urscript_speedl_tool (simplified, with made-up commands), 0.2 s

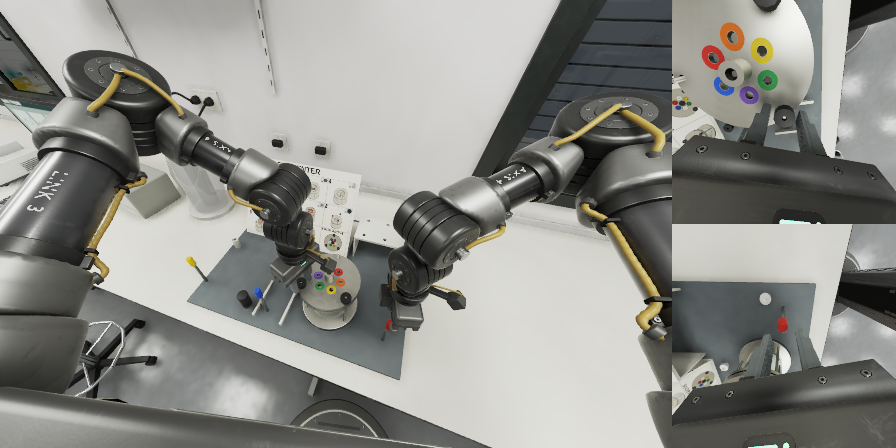R 131 505 202, 0 100 0, -7 0 -100, 32. L -89 516 294, 0 100 0, -64 0 -77, 36. Base. Camera 688, 0 72 70, 100 0 0

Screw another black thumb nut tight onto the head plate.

right: speedl(in_tool([0.000, 0.000, 0.000, 0.00, 0.00, 0.00]), a=5)
right: rq_move(181)
left: speedl(in_tool([0.001, 0.004, 0.002, -0.01, 0.00, -2.02]), a=5)
left: rq_move(172)
set_base([0.000, 0.000, 0.00])
